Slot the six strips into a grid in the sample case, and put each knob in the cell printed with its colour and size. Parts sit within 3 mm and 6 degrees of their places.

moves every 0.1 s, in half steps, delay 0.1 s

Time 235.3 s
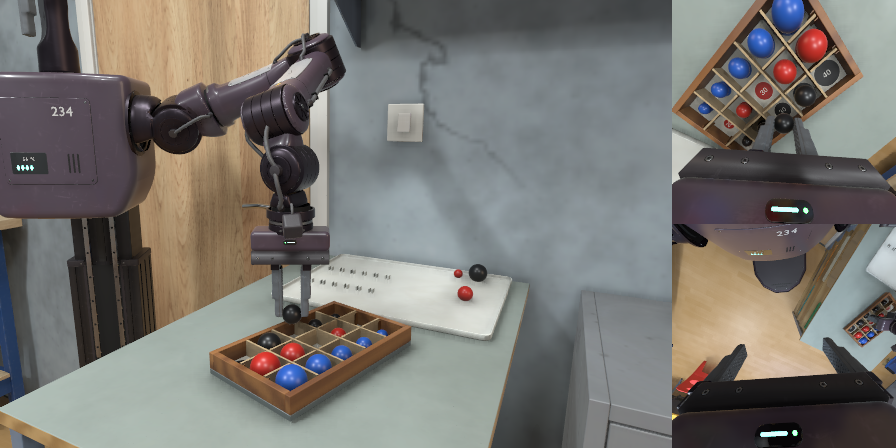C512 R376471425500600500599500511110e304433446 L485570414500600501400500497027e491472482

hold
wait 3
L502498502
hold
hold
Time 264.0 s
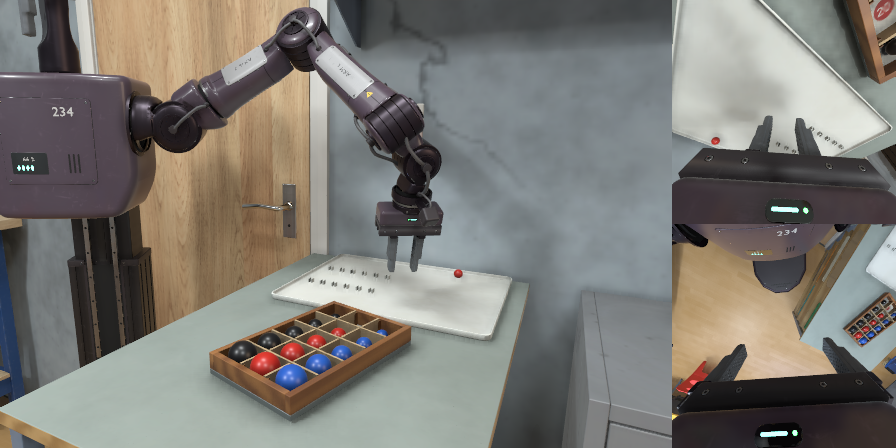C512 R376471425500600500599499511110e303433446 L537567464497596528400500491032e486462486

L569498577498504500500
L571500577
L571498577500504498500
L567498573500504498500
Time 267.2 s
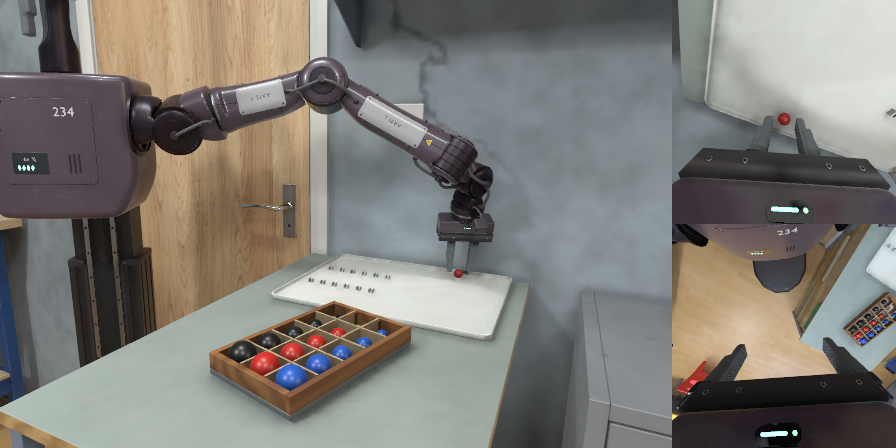C512 R376471424500600500599500511110e303433446 L570580499502596527400500507032e495483487

L496504502
hold
hold
hold
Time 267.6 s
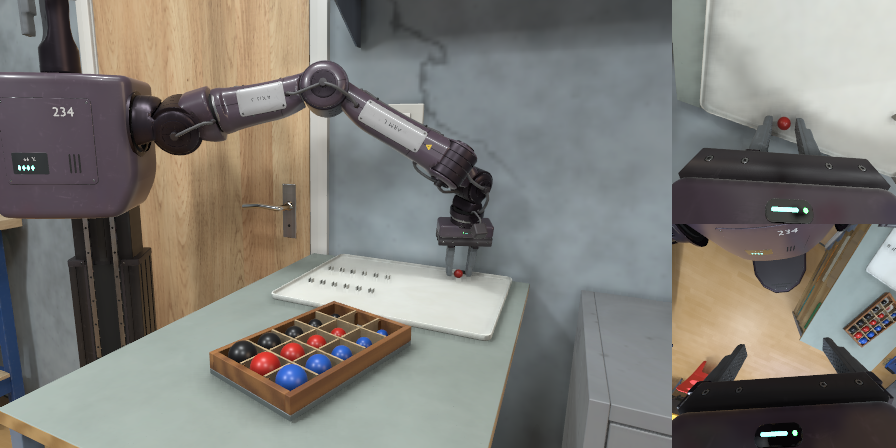C512 R376471425500600500599500511110e303433446 L570582498502596527400500507032e495484487

L496498502500502500468
hold
hold
hold
hold
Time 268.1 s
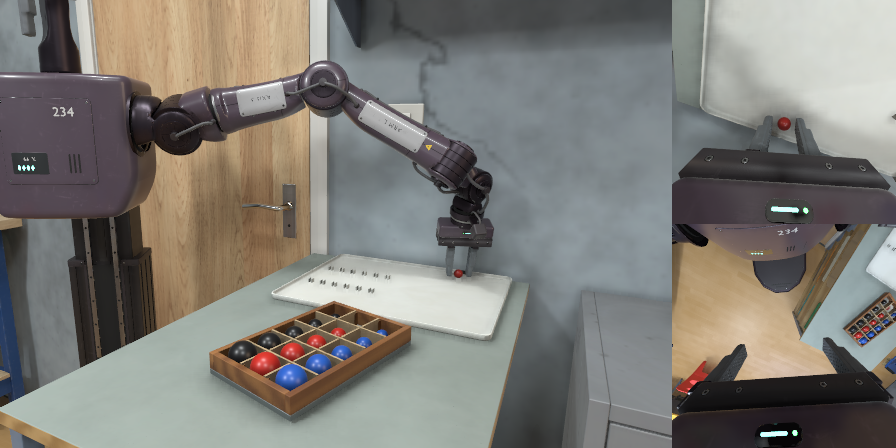C512 R376471425500600500599500511110e303433446 L570582498502596527400500507025e495484486

hold
hold
hold
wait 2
L494484504
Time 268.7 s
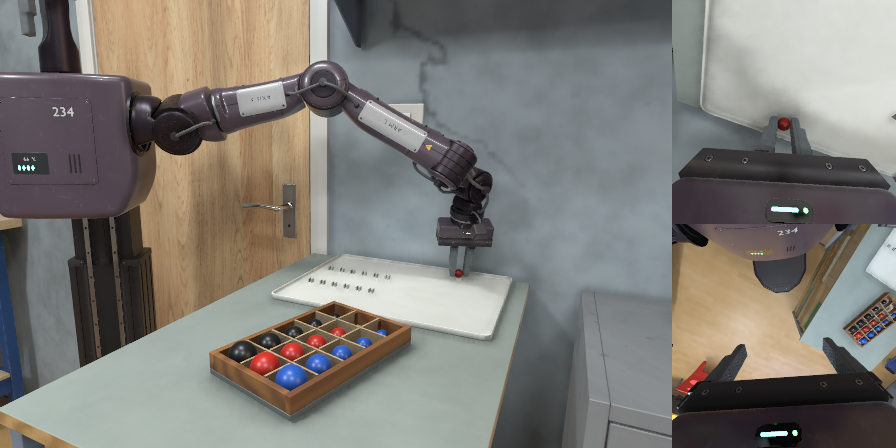C512 R376471425500600500599500511110e303433446 L570582498502596527400500507018e495484486

L494468502
L492452495498502500500
L485444489500504500500
L468448466500510500500
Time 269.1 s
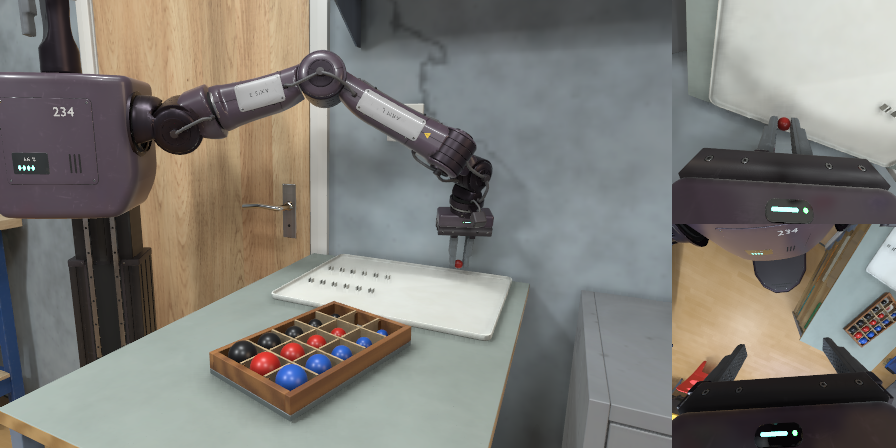C512 R376471425500600500599500511110e303433446 L568571496503596527400500510018e493476487

L452462443500516500500e478446498
L443476430500518500500
L437490423500518502500
L435498423500518502500
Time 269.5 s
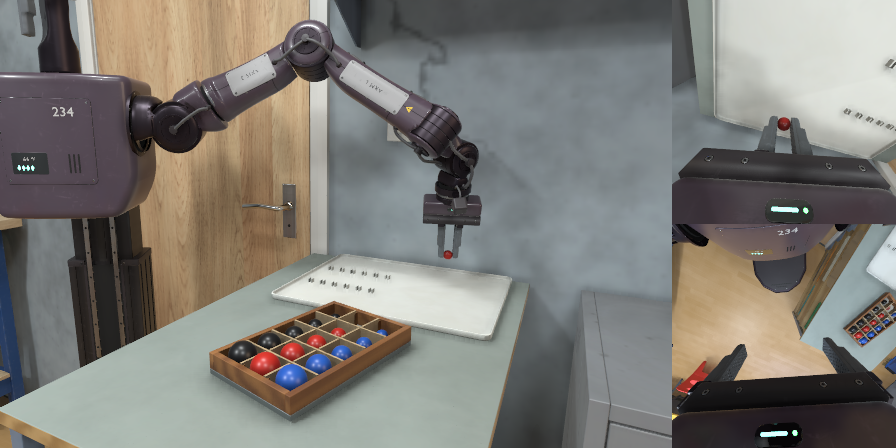C512 R376471424500600500599500511110e303433446 L557567482506596526402500522018e487464487

L437500423500518500500
L437498423498520500500
L435496425498520500500
L435496423500518500500
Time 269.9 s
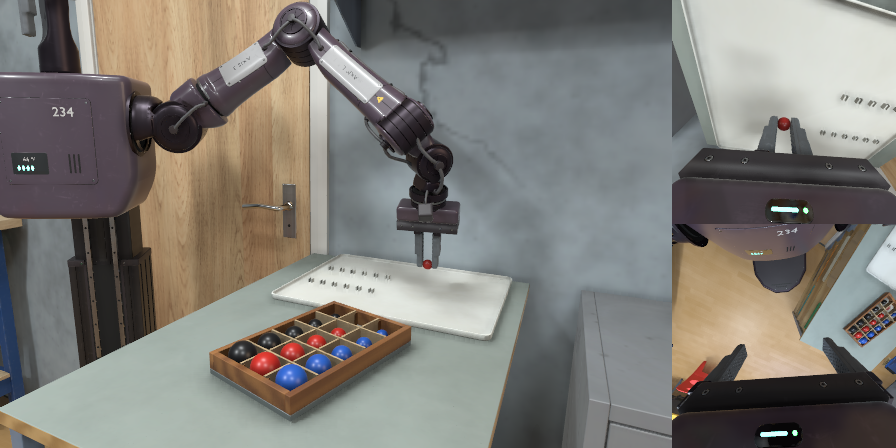C512 R376471424500600500599500511110e303433446 L543567465510596525407500537018e483457485

L435498421500518500500
L437498421500520502500
L437498423500520502500
L437498423500518500500
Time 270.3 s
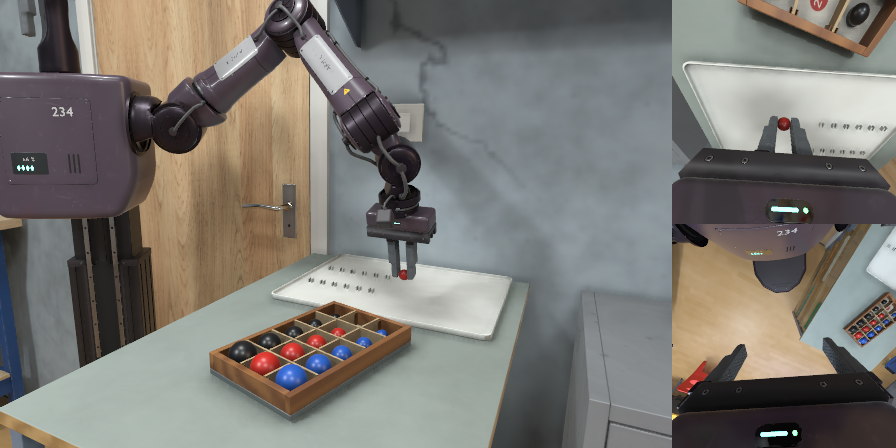C512 R376471424500600500599500511110e303433446 L529567447513596523414500550018e481455479

L439498424498518500500
L441500430498518500500
L446502438500516500500e502512472
L455504451500512502500e511522481
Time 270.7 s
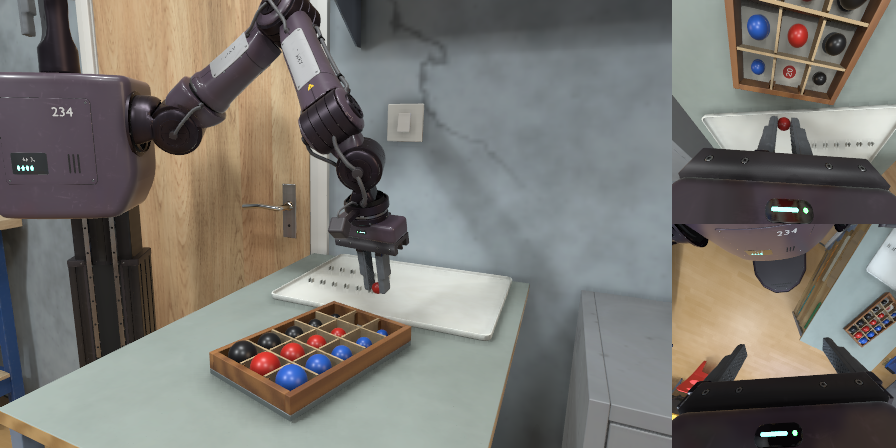C512 R376471424500600500599500511110e304433446 L516568431517596521421500561018e479455472

L466508464498510502500e507516480
L476512474498508500500e502510478
L483512483500506500500
L491510491
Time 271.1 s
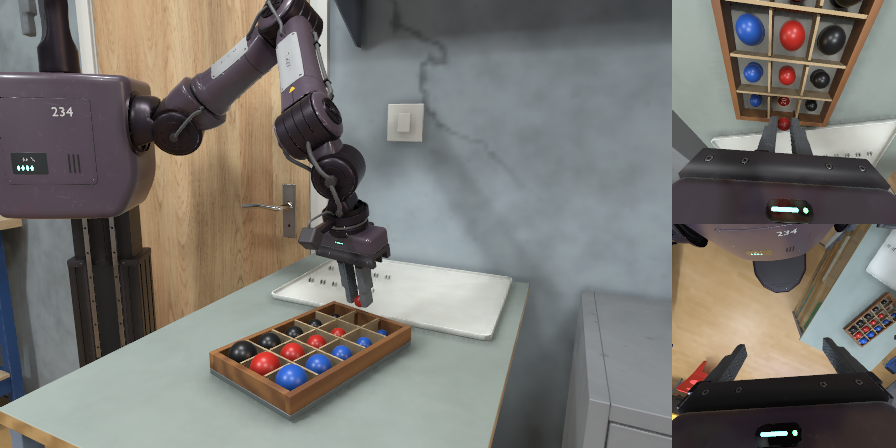C512 R376471425500600500599500511110e304433446 L511571424517596520425500566018e480458469

L494508498
hold
hold
hold
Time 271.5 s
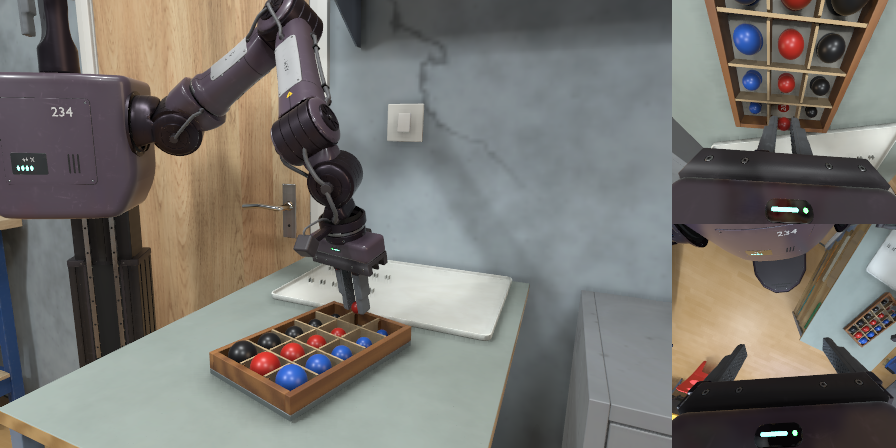C512 R376471425500600500599500511110e304433447 L510572424517597520425500566018e480458468

hold
L498508502
L500520502
L500526502
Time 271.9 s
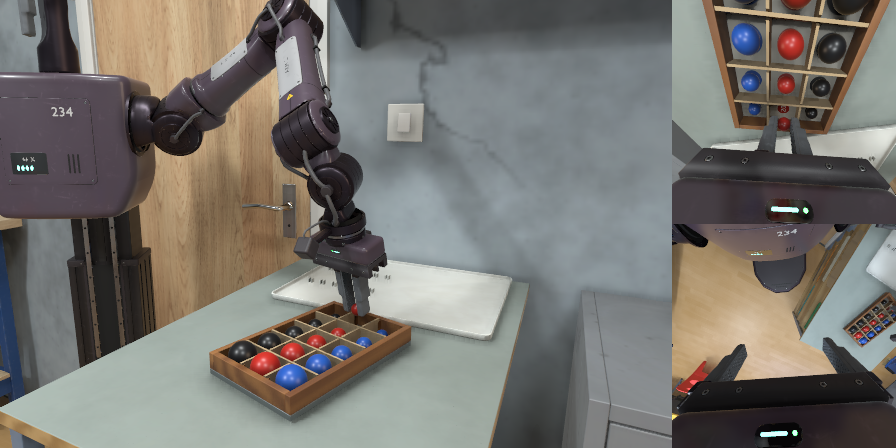C512 R376471425500600500599500511110e304433446 L510574424517597520425499566018e481460467

L500524502
L498518502
L496514502
L498510500
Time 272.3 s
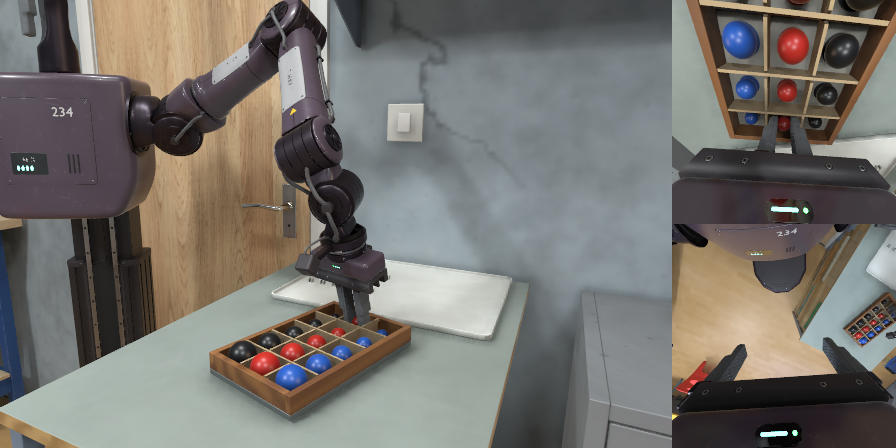C512 R376471425500600500599500511110e304433446 L510579424517596520425499566018e482462465

L498504502
L498500502
hold
hold
hold
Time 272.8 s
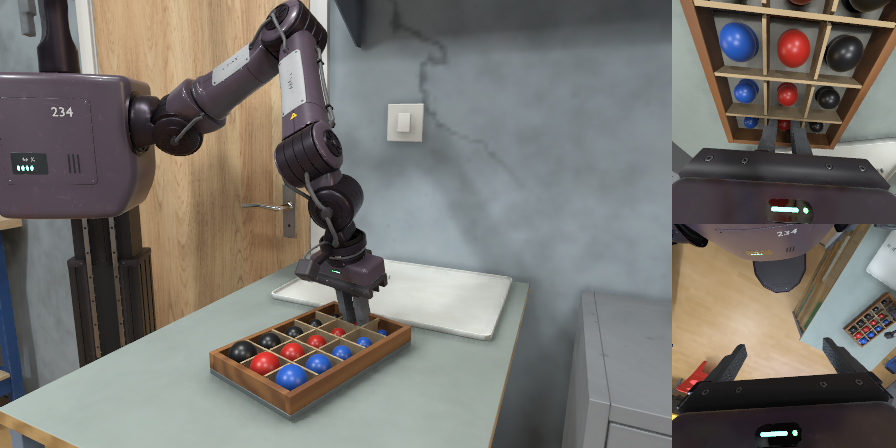C512 R376471425500600500599500511110e304433446 L510580423517597520425499566018e482463465

hold
hold
hold
L500498502
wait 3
L498498504500500498514
L498498504500500498504
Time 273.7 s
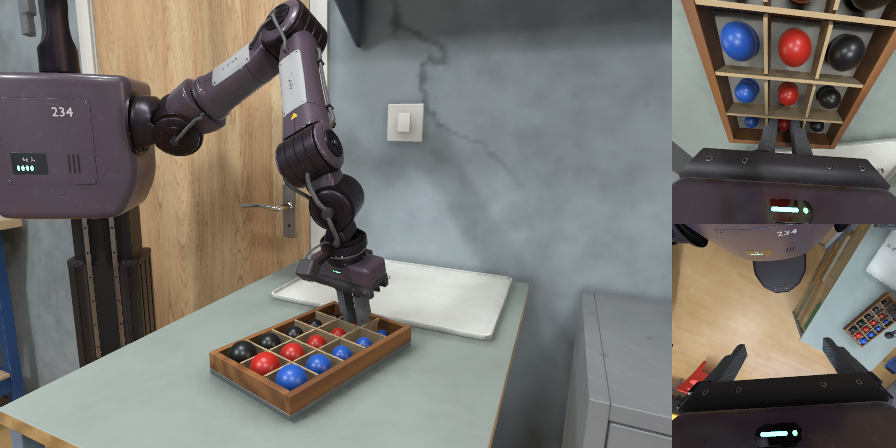C512 R376471425500600500599500511110e304433446 L511580424518596520425500566018e482463464

hold
hold
hold
hold
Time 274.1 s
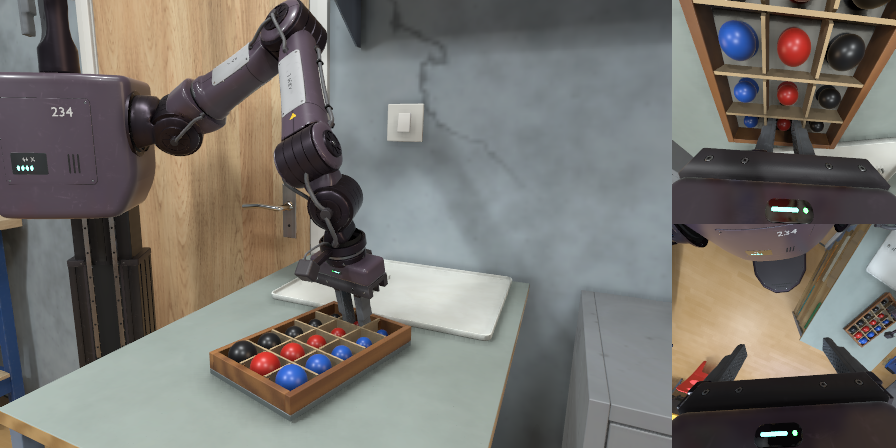C512 R376471425500600500599500511110e304433446 L511580424518596520425500566022e482463464

hold
L498486502
L498474502
L496470502
L496470502
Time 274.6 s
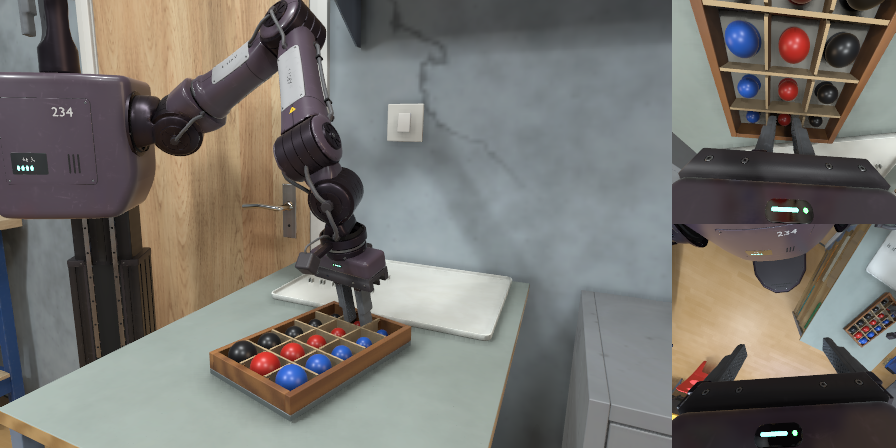C512 R376471425500600500599500511110e304433446 L511576424518596520425500566022e481461466

L498468502
L498466502498496502540
L496462502496482504540
L492456499494468506540
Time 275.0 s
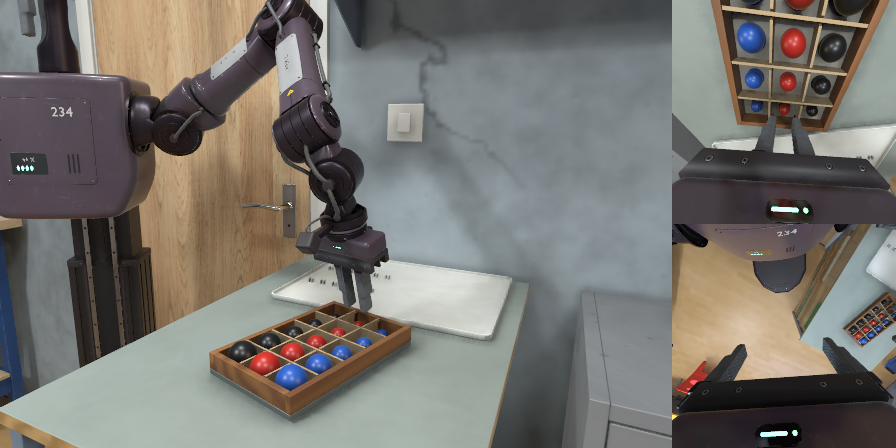C512 R376471424500600500599500511110e304433446 L510569423515597519421500562027e480457470

L486446495490458505540
L479440489487452507540
L469446480485450507540
L462456473486450503530
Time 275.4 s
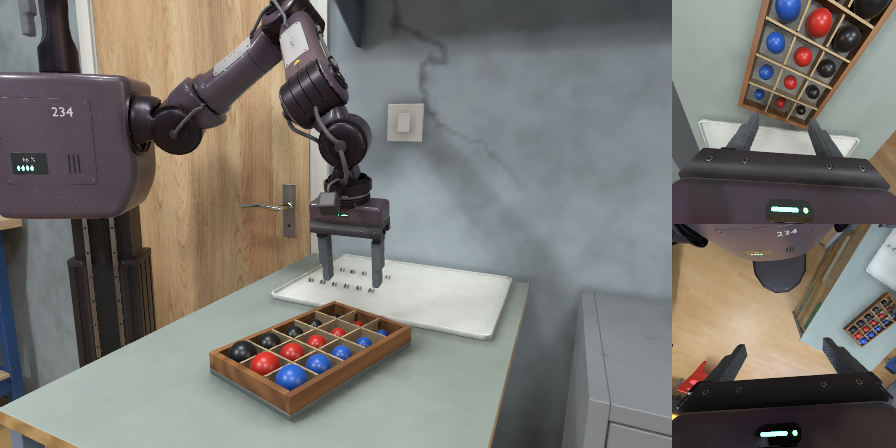C512 R376471425500600500599500511110e304433446 L506557420504599513405500530085e481456477

L458474471488454501500
L458490469488460501500
L464498473490466501500
L471498480492474501500
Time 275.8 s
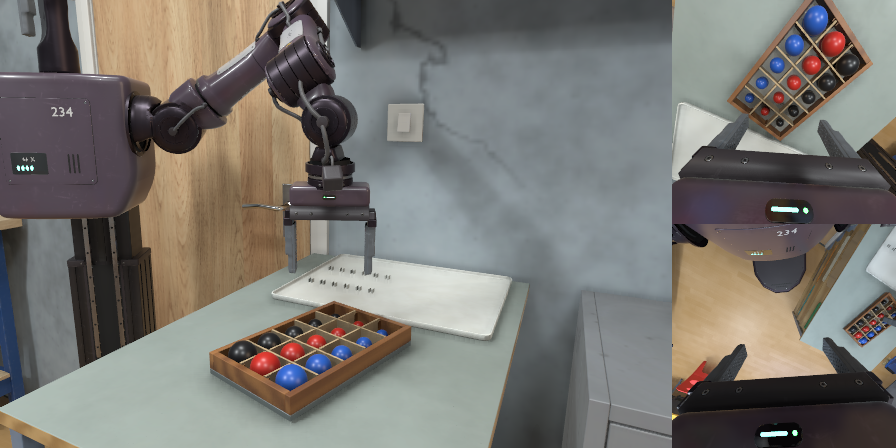C512 R376471424500600500599500511110e304433446 L498554414500600505400500499100e484459481

L479498485494480500500
L483498489494486500500
L488498495496492500500
L492498497498494500500
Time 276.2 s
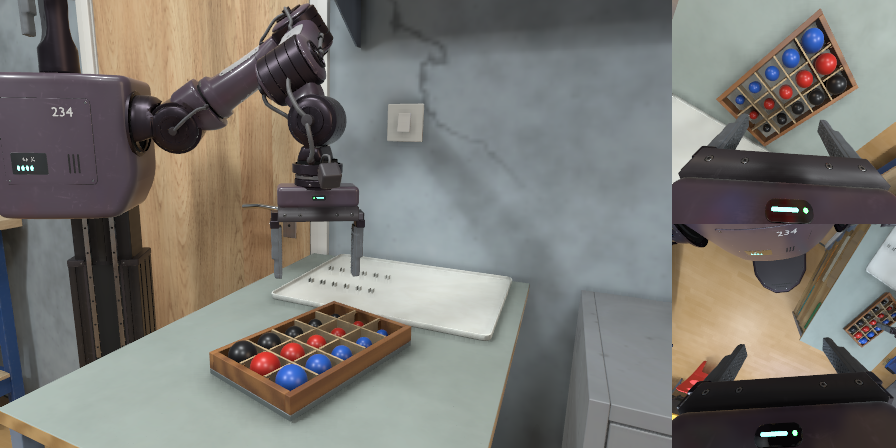C512 R376471425500600500599500511110e304433446 L494554411500600501401500486100e485460482

L494498500
hold
hold
hold
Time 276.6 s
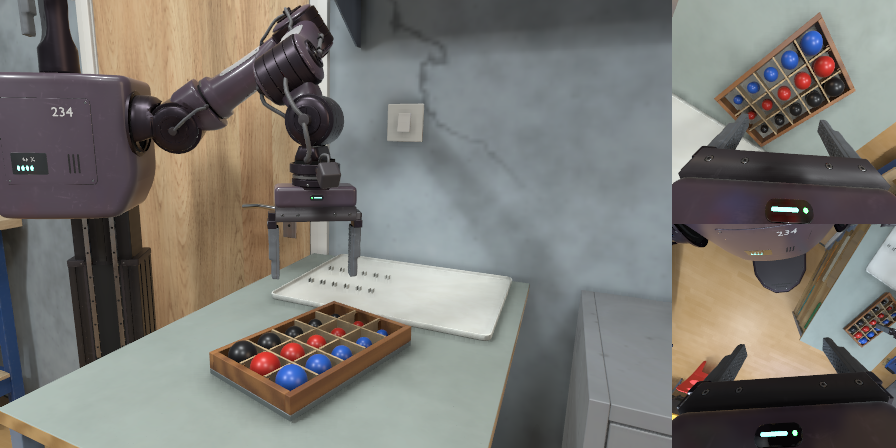C512 R376471424500600500599500511110e304433446 L494554410500600501401500486100e485460482

hold
hold
hold
hold
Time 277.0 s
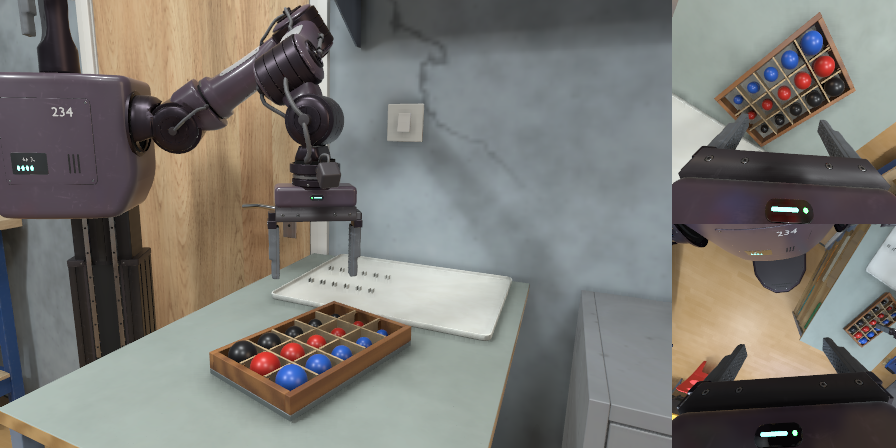C512 R376471425500600500599500511110e304433446 L494554410500600501401500486100e485460482

hold
